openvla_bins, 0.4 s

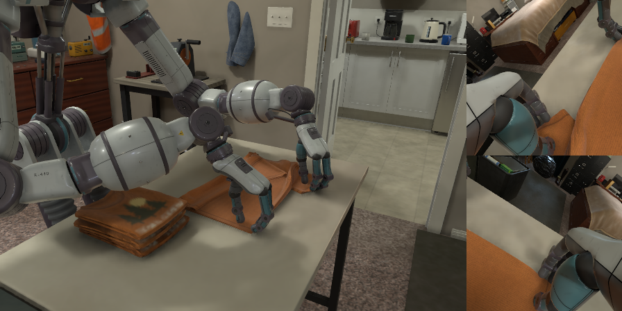R 40 155 906, -1 92 38, 85 21 -48, 27, tips 21 34 153, 30 82 155, 6 82 155. L 228 77 1099, 0 93 36, -46 -32 83, 27, tips 21 -34 153, 30 -82 155, 6 -82 155. Base. Camera 515, 1 -92 -39

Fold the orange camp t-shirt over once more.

127 128 128 128 128 128 43 128 133 127 128 125 128 128 126 127 128 128 128 128 128 128 46 129 124 127 128 131 128 128 129 128 128 128 128
